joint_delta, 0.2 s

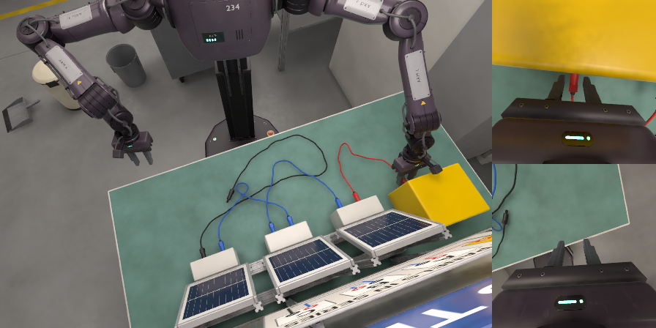R joints 61 83 -69 126 -74 -17 130, 407 -326 202, 26 0 -97, -1 -100 0, 36. L joints 80 68 -120 62 -31 7 110, 522 598 60, 35 10 -93, 28 -96 0, 36. Torso joints 882. Base. Camera 825 44 1092, -38 -2 -92, 8 99 -6

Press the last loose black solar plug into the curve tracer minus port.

R500501500501501500500500 L527530505544475479488500
